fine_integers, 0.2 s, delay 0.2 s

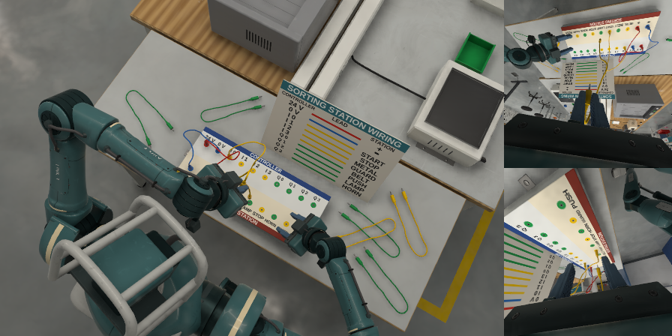R 359 -206 186, 17 62 -77, -96 26 0, 50. L 323 -73 505, 48 -20 -86, 38 93 0, 11. Base. Camera 109 -214 1511, 25 13 -96, 49 -87 1
35934,-20574,18625,-15360,20090,5572,4964,32280,-7255,50485,5038,25562,-1390,1067,0,0,0

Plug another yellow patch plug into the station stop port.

35959,-20583,18633,-15361,20087,5568,4964,32276,-7254,50493,5038,25558,-1389,0,11,17,0
